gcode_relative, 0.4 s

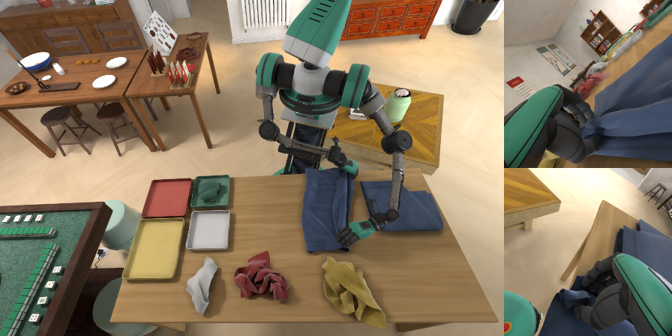R 190 274 30, -14 -10 -98, -32 94 -5, 29, tips 16 25 125, 21 69 125, 4 68 125, -12 67 122, -28 68 109. L 564 337 32, 45 -38 -81, -48 66 -57, 28, tips 15 -25 124, 21 -68 125, 5 -68 125, -12 -65 122, -28 -68 109. Base. Camera 1063 233 1108, -53 -32 -79, -41 91 -9

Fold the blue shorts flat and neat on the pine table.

T1 G91 G1 X-0.7 Y1.3 Z0.7 A0.0 B0.0 C0.0 S26.5
T1 M100 (thumb) -0.5 1.3 -0.3
T1 M100 (index) 0.4 -0.9 0.6
T2 G91 G1 X-0.9 Y2.1 Z-0.3 A0.0 B0.0 C0.0 S26.9
T2 M100 (index) 0.0 1.0 0.0
T2 M100 (middle) -0.9 1.5 0.3
